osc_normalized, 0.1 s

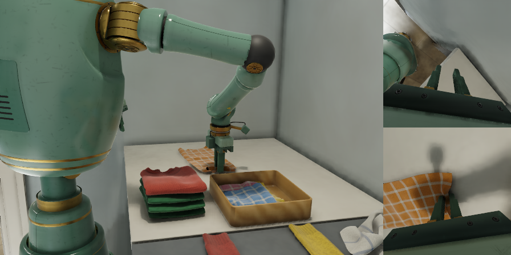R 371 -348 813, 6 3 -100, -67 -74 -6, 13. L 374 88 887, 30 0 -95, 91 -30 29, 30. Base. Camera -654 -786 1222, 86 46 -24, 47 -88 1

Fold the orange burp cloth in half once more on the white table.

[0.000, 0.005, 0.000, 0.000, 0.000, 0.000, 0.83, 0.000, 0.000, 0.000, 0.000, 0.000, 0.000, 0.46, 0.000, 0.000, 0.000]
